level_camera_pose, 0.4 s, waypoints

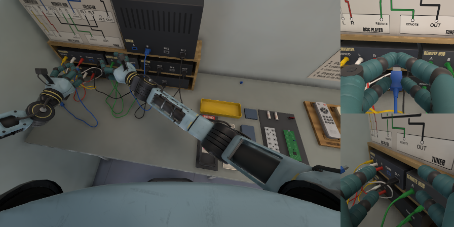R -244 401 474, -72 4 70, 70 0 72, 49, tips 19 -33 131, 19 33 131, -19 33 131, -19 -33 131. L -391 402 432, 8 10 99, 100 0 -8, 0, tips 19 4 129, 19 -5 130, -19 -15 131, -19 12 130. Base. Head 0 60. Camera 1417, 0 87 49, 100 0 0
R439600368428504570570500572049t500500500i500500500m500500500r500500500 L402600358508510599600500492000t500500500i500500500m500500500r500500500 B500500500 E500500

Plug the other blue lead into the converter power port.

L400605375515525596599499484000t500481488i500530478m500534479r500468479
